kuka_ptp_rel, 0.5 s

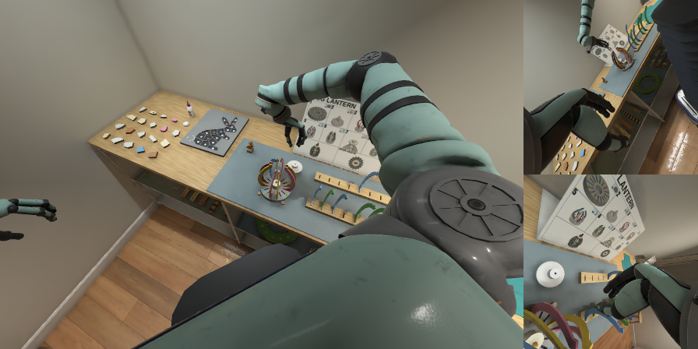R joints 83 52 -104 74 -132 126 -95, 443 -349 227, -38 9 -92, -20 -98 -1, 16, tips 13 25 104, 17 54 106, 3 54 105. L joints 18 85 -15 104 141 -82 -31, 383 366 334, 0 -2 -100, -34 94 -2, 46, tips 12 -10 104, 18 -69 106, 3 -69 106. Torso joints 449. Base. Head -25 55. Camera 59 -29 710, 52 -24 -82, -42 -91 0

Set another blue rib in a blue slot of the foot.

R: PTP_REL {A1 -6.64, A2 18.85, A3 0.86, A4 6.15, A5 1.21, A6 -2.01, A7 2.76}
R: SET_index({index_x 1.0, index_y 0.8, index_z 0.0})
L: PTP_REL {A1 0.05, A2 -0.26, A3 -0.17, A4 -0.24, A5 -0.17, A6 -0.04, A7 -0.14}
L: GRIP(46.3)
SET_torso({t1 1.5})
